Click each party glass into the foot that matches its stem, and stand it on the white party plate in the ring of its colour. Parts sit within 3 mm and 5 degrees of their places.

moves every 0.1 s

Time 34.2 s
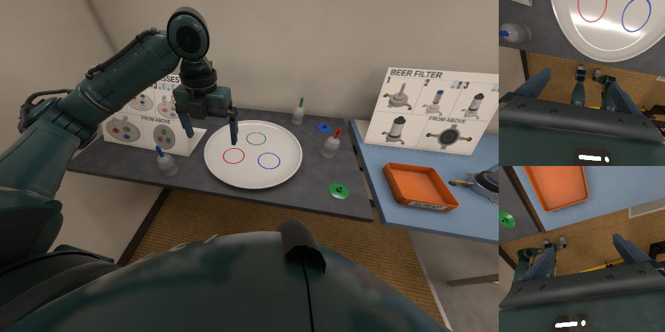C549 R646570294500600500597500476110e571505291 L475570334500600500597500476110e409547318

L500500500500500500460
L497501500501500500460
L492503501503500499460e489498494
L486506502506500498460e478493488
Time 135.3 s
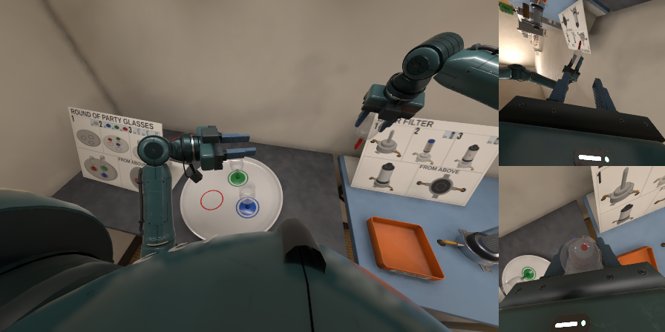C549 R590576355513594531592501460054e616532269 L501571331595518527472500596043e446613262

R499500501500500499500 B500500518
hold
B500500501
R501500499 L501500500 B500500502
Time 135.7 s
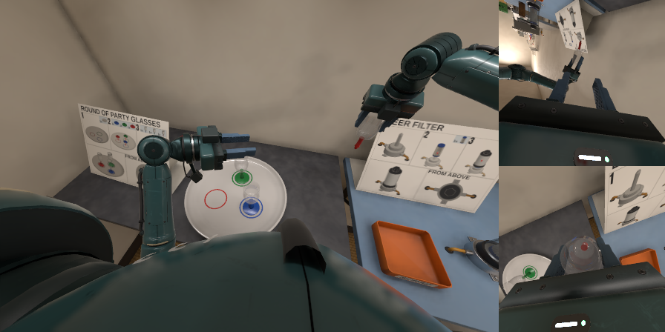C549 R590576356514594531591500460054e615532271 L501571331595518527472500596043e445613261

B500500505
B500500507
B500500508
B500500509
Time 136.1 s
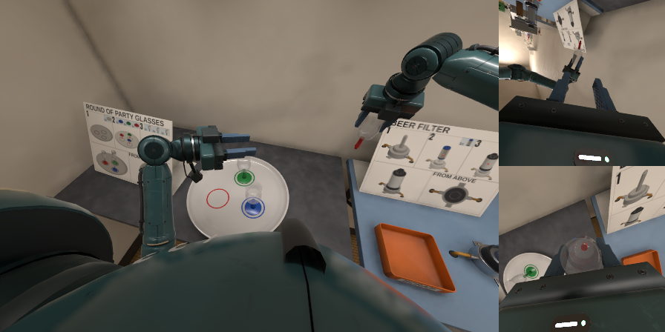C549 R590576355514594531591500460054e615532270 L501571331595518527472500596043e446613261

B500500511
B500500512
B500500513
B500500514
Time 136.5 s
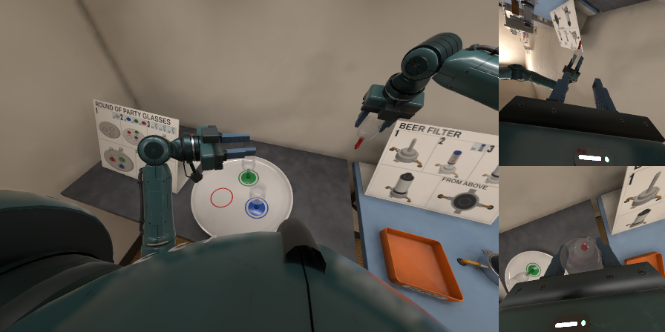C549 R590576355514594531591500460054e615532270 L501571331595518527472500596043e446613262

B500500516
B500500516
B500500517
B500500517
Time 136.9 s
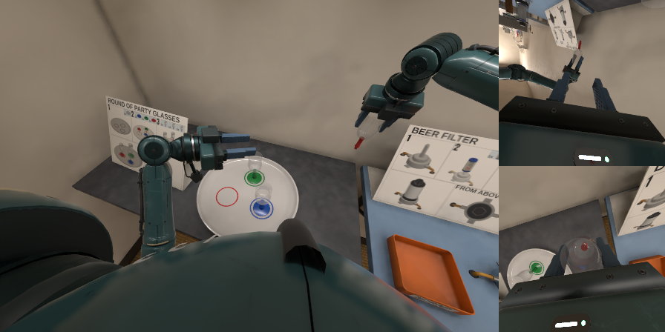C549 R590576355514594531591500460054e615532270 L501571331595518527472500596043e446613261

B500500518
B500500518
B500500518
B500500518
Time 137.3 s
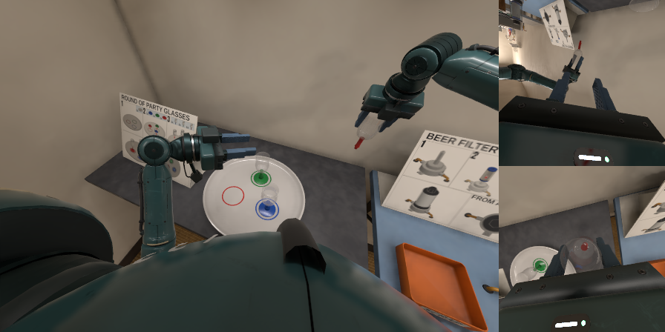C549 R590576355514594531591500460054e615532270 L501571331595518527472500596043e446613262

B500500518
B500500518
B500500518
B500500517
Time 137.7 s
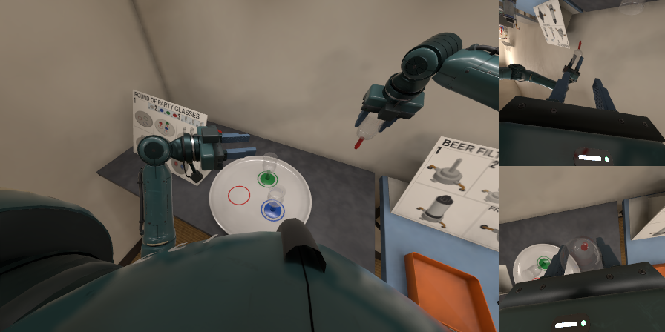C549 R590576355514594531591500460054e615532270 L501571331595518527472500596043e446613262

B500500516
B500500515
B500500515
B500500514
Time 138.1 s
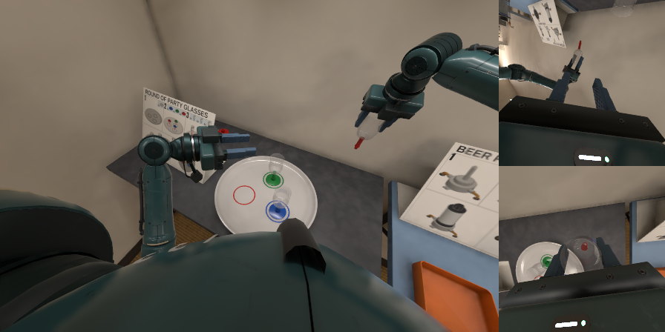C549 R590576355514594531591500460054e615532270 L501571331595518527472500596043e446613262

B500500513
B500500511
B500500510
B500500508
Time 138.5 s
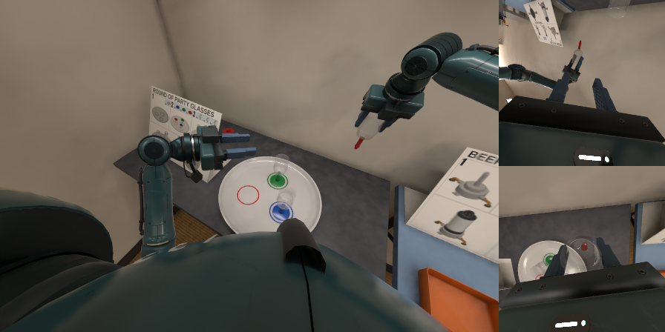C549 R590576355514594531591500460054e615532270 L501571331595518527472500596043e446613261

B500500507
B500500505
B500500504
hold
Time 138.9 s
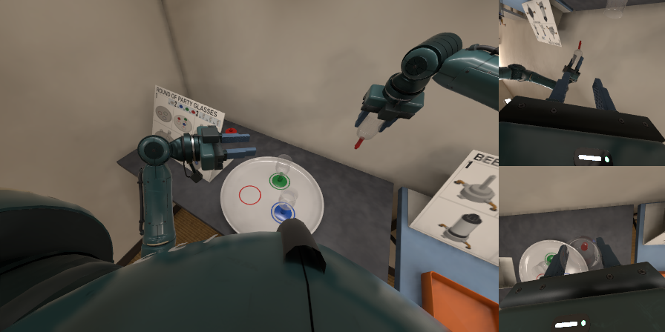C549 R590576355514594531591500460054e615532270 L501571331595518527472500596043e446613261

hold
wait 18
B501501500
B501503500
B501504500
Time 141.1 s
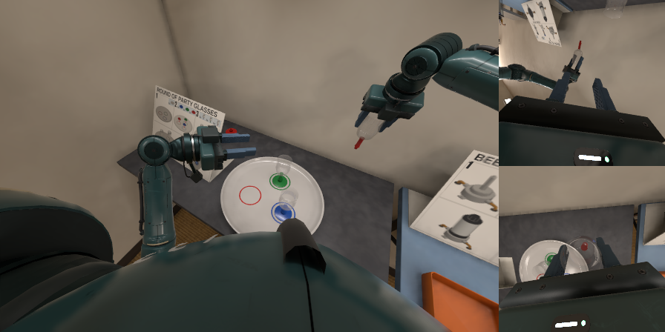C549 R590576355514594531591500460054e615532270 L501571331595518527472500596043e445613261

B501504500
B502505500
B502506500
B503507500
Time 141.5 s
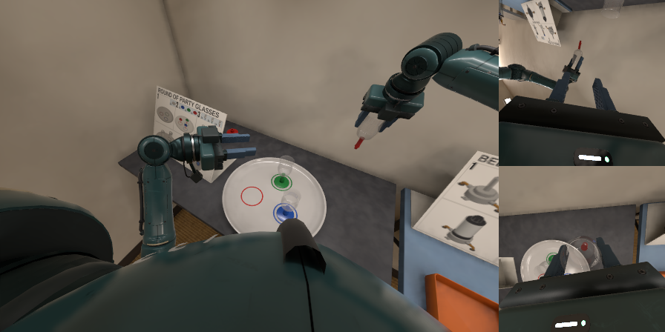C549 R590576355514594531591500460054e615532270 L501571331595518527472500596043e445613261

B503507500
B503508500
B503508500
B503509500
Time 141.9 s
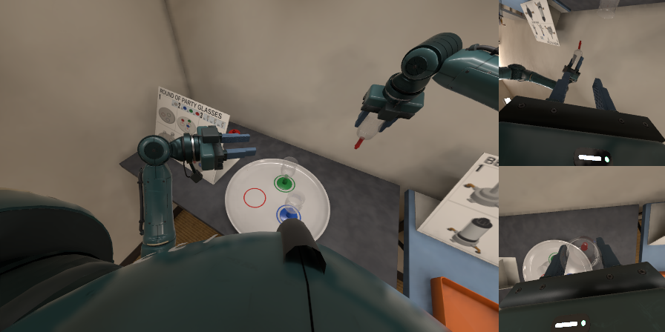C549 R590576355514594531591500460054e615532270 L501571331595518527472500596043e446613261

B503510500
B504510500
B504510500
B504510500
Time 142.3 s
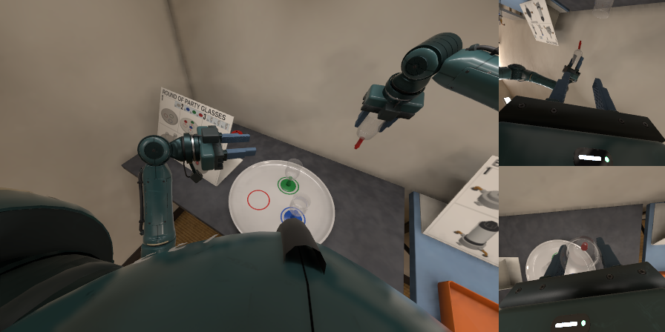C549 R590576355514594531591500460054e615532270 L501571331595518527472500596043e446613261

B504510500
B504511500
B504511500
B503510500
